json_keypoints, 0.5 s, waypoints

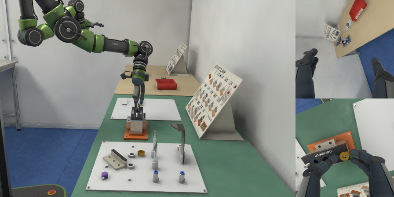R 583 -219 917, 0 1 -100, 46 89 1, 29, tips 0 -24 145, 12 22 147, -12 22 146. L 469 491 1169, 71 50 -50, -41 -28 -87, 126, tips 0 75 145, 12 -74 147, -12 -74 147. Base. Camera 297 -1366 1282, 27 92 -28, 96 -27 4
{"right": {"points": [583.7, -220.3, 1037.2, 572.2, -240.9, 917.0, 594.8, -197.4, 917.4], "thumb": [0.0, -23.9, 145.1], "index": [11.5, 22.5, 146.7], "middle": [-11.5, 22.0, 146.4]}, "left": {"points": [383.4, 431.0, 1228.9, 439.0, 470.0, 1105.9, 498.6, 511.4, 1232.7], "thumb": [0.0, 75.2, 145.4], "index": [11.5, -74.1, 146.5], "middle": [-11.5, -74.1, 146.5]}, "base": [0.0, 0.0, 0.000]}

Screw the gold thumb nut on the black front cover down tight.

{"right": {"points": [582.0, -219.3, 1037.6, 597.1, -239.1, 917.6, 567.0, -199.4, 917.6], "thumb": [0.0, -23.7, 145.1], "index": [11.5, 23.3, 146.7], "middle": [-11.5, 22.3, 146.4]}, "left": {"points": [383.3, 430.9, 1228.9, 438.9, 470.0, 1106.0, 498.5, 511.3, 1232.9]}, "base": [0.1, -0.1, 0.000]}
